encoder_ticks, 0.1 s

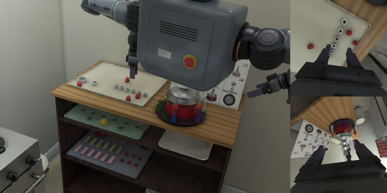R joints -53 116 19 126 -8 21 60, 376 -182 269, 7 76 -64, -100 9 0, 94. L joints 86 80 -115 103 -62 -6 -135, 361 492 133, 0 -1 -100, -91 -41 0, 52. Torso joints 609. Base. Camera -896 -429 861, 73 48 -49, 58 -81 7
1444,3372,2259,3479,1953,2287,2728,94,3028,2963,745,3215,1341,1976,513,52,609,0,0,2048

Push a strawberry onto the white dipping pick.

1444,3371,2259,3479,1952,2287,2728,94,3014,2929,755,3108,1351,2022,526,52,609,0,0,2048
